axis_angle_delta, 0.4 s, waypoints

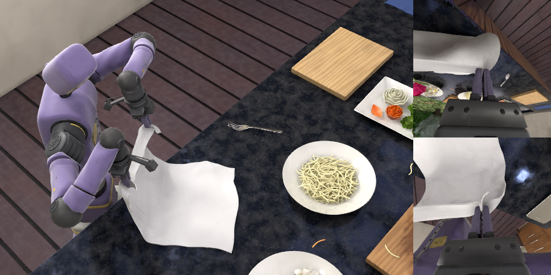R 219 -255 223, 3 -1 -100, -20 -98 0, 2. L 268 -32 218, 16 -4 -99, 21 98 0, 2. Camera 503 -1168 1440, -3 66 -75, 100 -3 -6

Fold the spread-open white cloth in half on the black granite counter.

right position: 0.5 -2.0 -1.0; rotation: -0.98 0.12 -0.15 0.2; gripper: 0.0
left position: -0.1 -2.0 -0.5; rotation: 0.99 0.14 -0.08 0.2; gripper: 0.5
